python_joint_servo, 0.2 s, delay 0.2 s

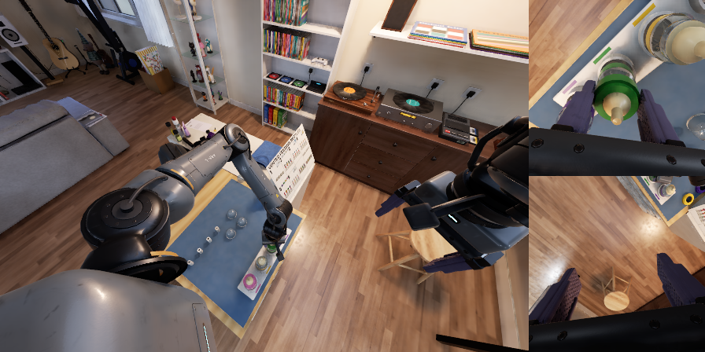R joints 150 -7 -130 86 -43 63 -172, 461 47 1424, 0 0 -100, 0 100 0, 94. L joints 68 48 -119 107 -49 -26 -147, 319 254 891, 0 -1 -100, -94 35 0, 52. Torso joints 773. Base. Camera 191 66 1737, 25 53 -81, 91 -42 0
right.servo_j([2.622, -0.120, -2.268, 1.496, -0.756, 1.095, -3.004])
right.gripper.move(0.094)
left.servo_j([1.192, 0.837, -2.083, 1.874, -0.850, -0.454, -2.572])
left.gripper.move(0.052)
torso.move(0.773)
base.move(0.000, 0.000, 0.000)

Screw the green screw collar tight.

right.servo_j([2.622, -0.120, -2.268, 1.496, -0.756, 1.096, -3.004])
left.servo_j([1.202, 0.829, -2.095, 1.874, -0.852, -0.453, -2.638])
left.gripper.move(0.043)
